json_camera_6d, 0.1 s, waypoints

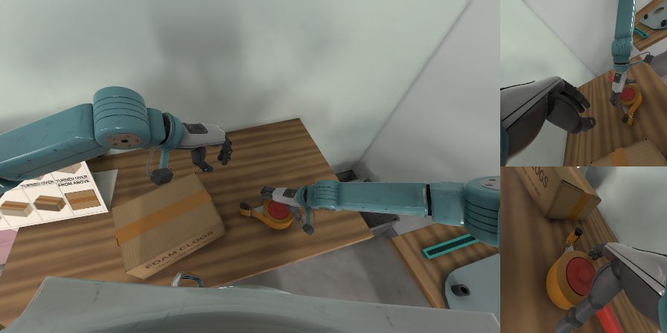R 103 147 700, 1 59 81, -80 -48 36, 96, tips 15 -29 113, 21 122 114, 4 123 115. L -80 -7 480, 6 55 83, -78 55 -31, 21, tips 15 -29 124, 21 -65 126, 4 -65 125. Base. Head 4 54. Camera 1497, 0 -59 -81
{"right": {"position": [0.103, 0.147, 0.700], "rotation": [-0.601, 0.649, -0.466, -0.799, -0.482, 0.360], "gripper": 0.096, "thumb": [0.015, -0.029, 0.113], "index": [0.021, 0.122, 0.114], "middle": [0.004, 0.123, 0.115]}, "left": {"position": [-0.080, -0.007, 0.480], "rotation": [0.624, 0.633, -0.459, -0.780, 0.546, -0.307], "gripper": 0.021, "thumb": [0.015, -0.029, 0.124], "index": [0.021, -0.065, 0.126], "middle": [0.004, -0.065, 0.125]}, "base": [0.000, 0.000, 0.000], "head": [0.070, 0.942]}

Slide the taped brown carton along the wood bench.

{"right": {"position": [0.103, 0.114, 0.658], "rotation": [-0.602, 0.649, -0.466, -0.799, -0.484, 0.358], "gripper": 0.096, "thumb": [0.016, -0.030, 0.113], "index": [0.021, 0.123, 0.113], "middle": [0.004, 0.123, 0.114]}, "left": {"position": [-0.079, -0.008, 0.480], "rotation": [0.631, 0.625, -0.459, -0.773, 0.553, -0.311], "gripper": 0.022, "thumb": [0.015, -0.029, 0.124], "index": [0.021, -0.065, 0.125], "middle": [0.004, -0.066, 0.125]}, "base": [0.000, 0.000, 0.000], "head": [0.068, 0.943]}
